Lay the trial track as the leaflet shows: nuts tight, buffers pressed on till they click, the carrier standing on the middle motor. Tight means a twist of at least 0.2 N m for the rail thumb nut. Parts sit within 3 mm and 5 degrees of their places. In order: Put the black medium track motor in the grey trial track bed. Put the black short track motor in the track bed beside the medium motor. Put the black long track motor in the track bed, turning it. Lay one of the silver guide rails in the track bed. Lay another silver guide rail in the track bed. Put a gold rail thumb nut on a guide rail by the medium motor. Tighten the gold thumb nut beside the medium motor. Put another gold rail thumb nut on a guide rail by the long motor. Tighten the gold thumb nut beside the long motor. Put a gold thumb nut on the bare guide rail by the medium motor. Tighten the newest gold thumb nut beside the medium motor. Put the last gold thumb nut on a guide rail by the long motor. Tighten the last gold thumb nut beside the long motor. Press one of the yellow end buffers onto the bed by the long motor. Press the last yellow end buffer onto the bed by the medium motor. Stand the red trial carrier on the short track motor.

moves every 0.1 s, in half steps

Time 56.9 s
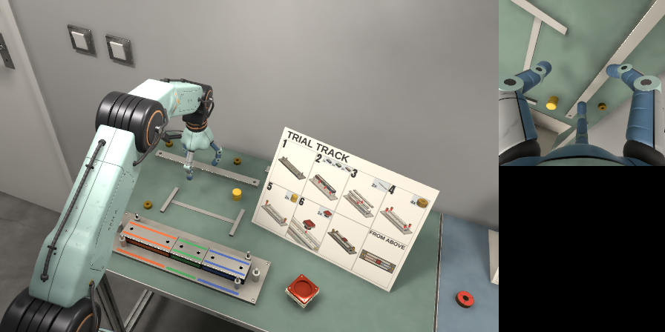C546 R473735479500600500532500595088t500442646i543525646m457525646e451633402

R521504559
R521504554
R517504545
R512504532
R509502522
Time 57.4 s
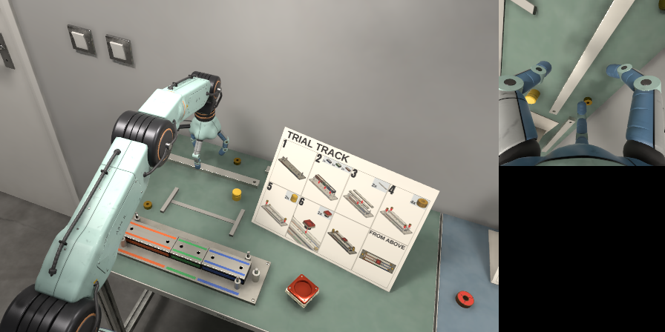C546 R477736490500600500532500595088t500442646i543525646m457525646e453650410

hold
hold
hold
R500508500t500508500i495497500m505497500
R501516502t500514500i490494500m510494500
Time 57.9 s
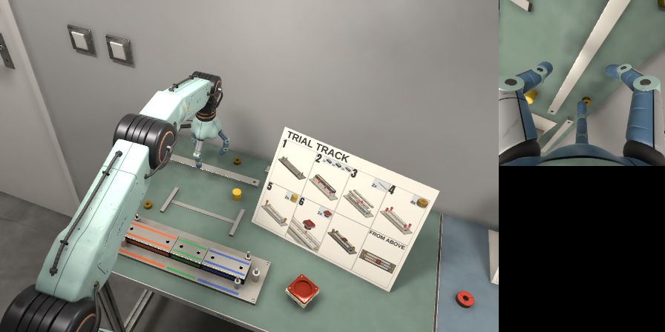C546 R478737491500600500532500595082t500446646i540523646m460523646e454652410

R503522501t500513500i490494500m510494500
R502524499t500512500i496498500m504498500
R500526500500502500500t500511500i496498500m504498500
R500526500t500503500i495497499m505497499
R500526500t500509498i484491496m516491496
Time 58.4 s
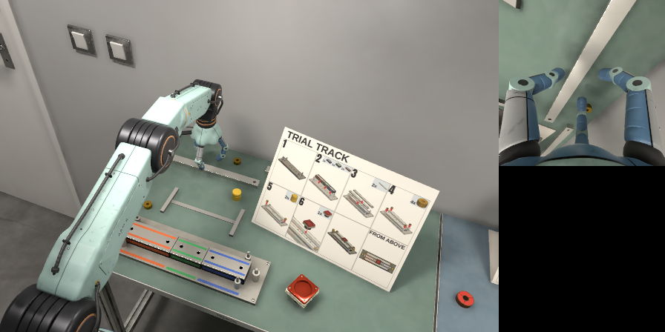C546 R478744491500600500533500594056t500462646i530518646m470517646e454656411

R500524500t500504499i496498499m504498499
R500522500t500513498i489494497m511494497
R499516498t500498501i507504502m493504502
R499508498
R500502500
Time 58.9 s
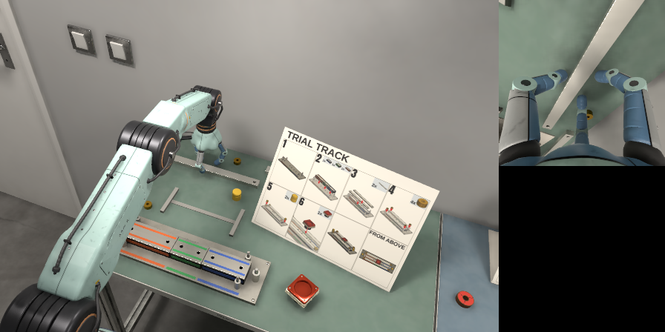C546 R478748491500600500533500594051t500466646i528517646m472516646e454658412

Ri504502501m496502501
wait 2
R500502500
R500506500
R500506500
R502504499499500498500
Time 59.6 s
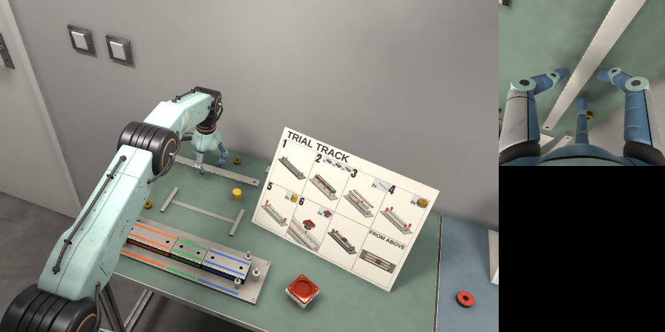C546 R478749491500600500533500594055t500464646i530518646m470518647e454659412

R502504499
R500506500
hold
R503504501
R502506499
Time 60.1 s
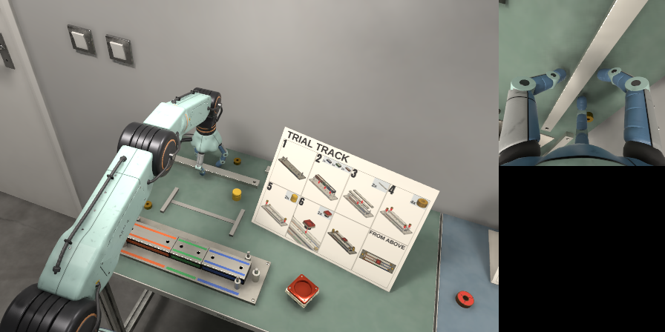C546 R478750491501600500533500594055t500464646i530518646m470518647e454660412

R500506500
R500504500
R500506500
R500506500
R500500500
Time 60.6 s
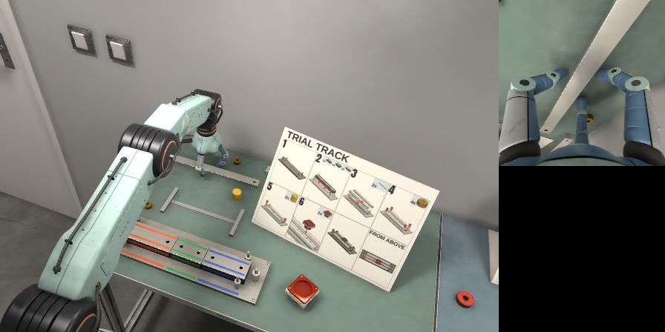C546 R478751491501600500533500594055t500464646i530518646m470517647e454661412

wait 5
Rt500501500i499499500m502499500
R497500499t500504500i496498500m504498500
hold
R500500500t500504500i496498500m504498500
Rt500504500i496498500m504498500
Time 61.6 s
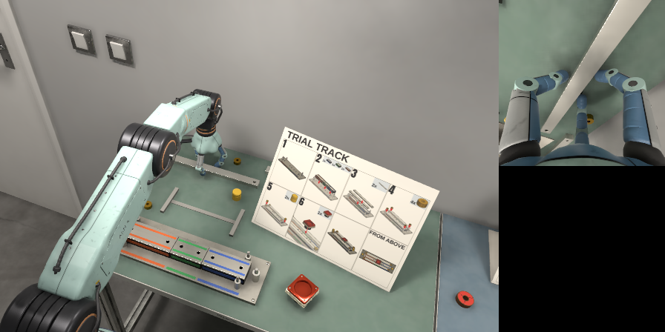C546 R478751491501600500533500594045t500469646i526515646m474515646e454660412

Rt500504500i496498500m504498500
Rt500504500i496498500m504498500
Rt500504500i496498500m504497500
Rt500504500i496498500m504497500
Rt500499500i496497500m504497500
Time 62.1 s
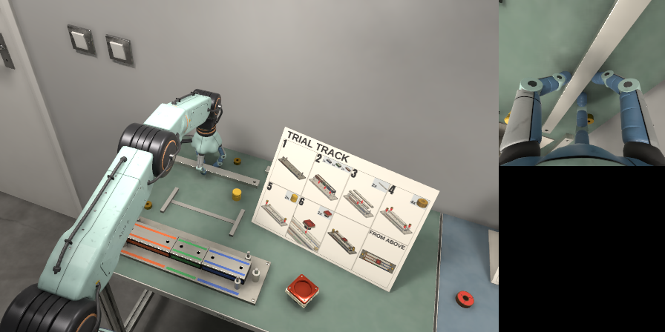C546 R478751491501600500533500594035t500473647i521513647m479513647e454660412

Ri499499500m505497500
Ri501500500m505497500
Rm505496499
Rm506496499
Rm506496499
hold
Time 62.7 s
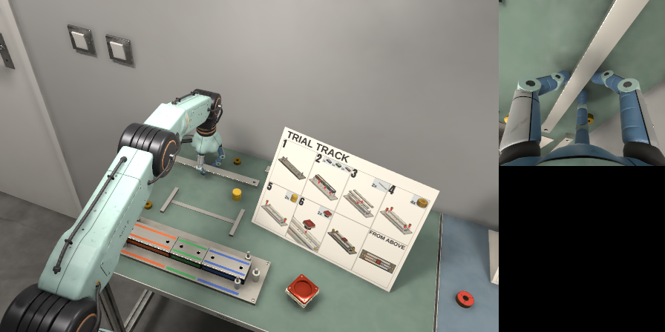C546 R478751491501600500533500594033t500471647i521513647m484511647e454660412

Rm506496499
Rm506495499
Rt500503499i497498499m504496498
Rt500512495i486491493m514490491
Rt500521491i476486486m523485483
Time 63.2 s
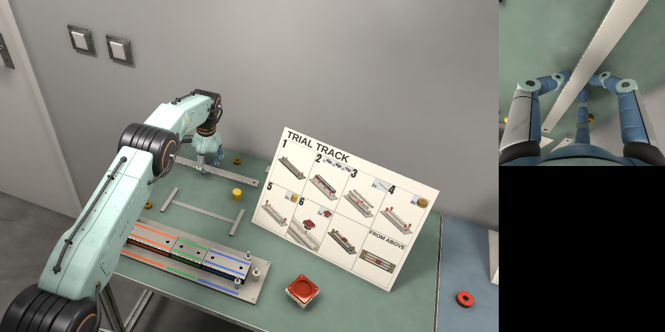C546 R478751491501600500533500594023t500472646i515510644m491509646e454660412

Rt500525489i476486484m525482479
Ri485487490m517482485
Ri485487489m518483484
hold
hold
Rt500501500i505503499m498500498
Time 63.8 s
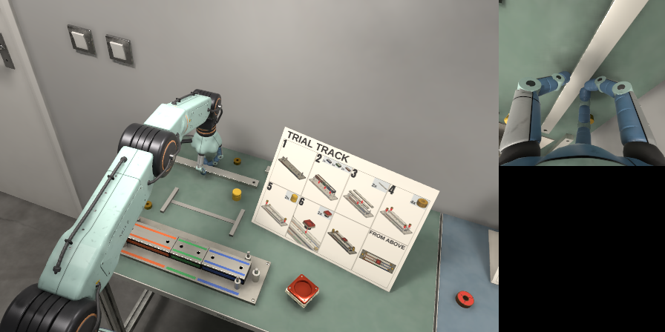C546 R478751491501600500533500594016t500472646i508509641m496508643e454660412

Rt500501500i506503499m494503500
Rt500501500i506503499m493503500
Ri507502498m493501499
Ri506503498m492501499
Ri507504499m493501499
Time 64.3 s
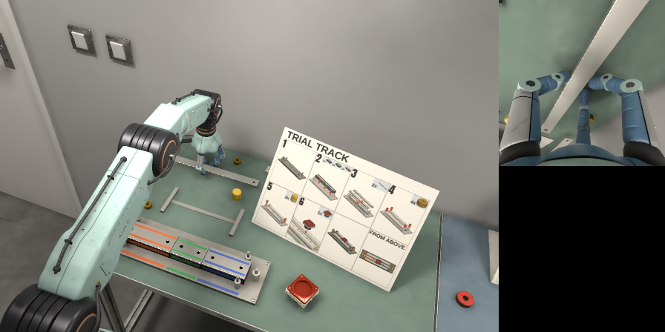C546 R478751491501600500533500594028t500471646i516512639m488512642e454660412

Ri508505501m493502499
Rt500501499i509506501m492506501
Ri509506501m491508502
Ri509506501m490508503
Rt500501500m490507502
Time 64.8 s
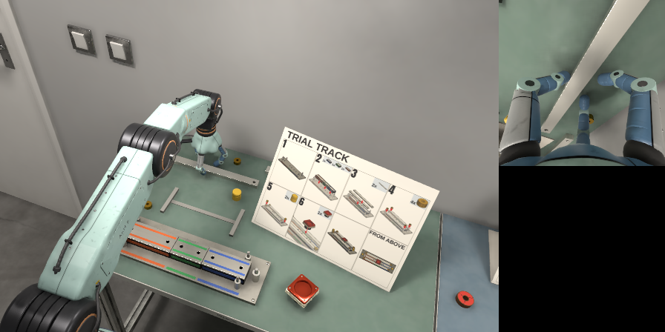C546 R478751491501600500533500594047t500471646i528520640m476519643e454660412

Ri504502500
Rt500508501
Rt500509502
Rt500509501
hold
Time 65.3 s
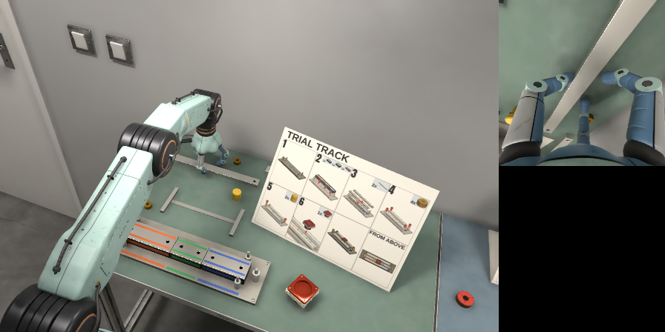C546 R478751491501600500533500594050t500478648i532522640m470523644e454660412

hold
hold
hold
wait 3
Rt500478498i504498507m495497503
Rt500474497
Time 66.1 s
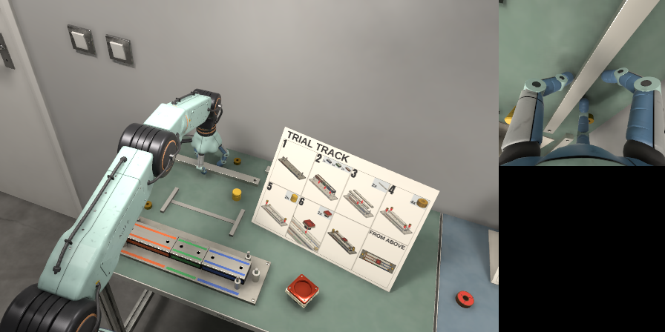C546 R478751491501600500533500594059t500470647i535522644m467522646e454660412

Rt500474496
Rt500490498
Rt500501501
Rt500506502
hold
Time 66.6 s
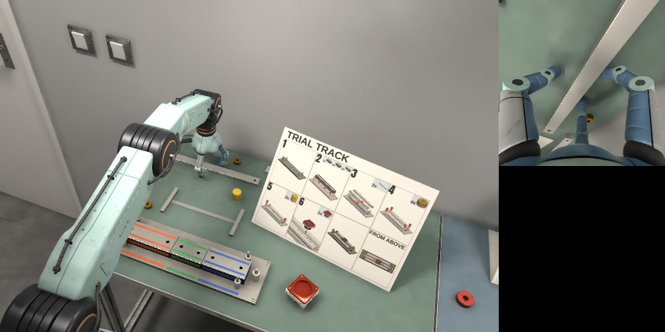C546 R478751491501600500533500594068t500457646i536521647m464521647e454660412

hold
R501500502
hold
hold
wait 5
Rt500511502
